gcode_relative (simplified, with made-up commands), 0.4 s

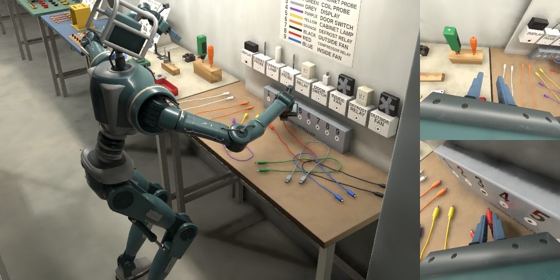R 674 -195 54, 45 54 -71, 76 -65 -1, 12. L 468 388 303, 70 -14 -70, -20 -98 0, 30. Base. Camera -488 -1530 1021, 43 74 -53, 85 -52 -4

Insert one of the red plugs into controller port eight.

T1 G91 G1 X-19.3 Y-27.2 Z26.4 A0.1 B-0.5 C-6.3 S0.0
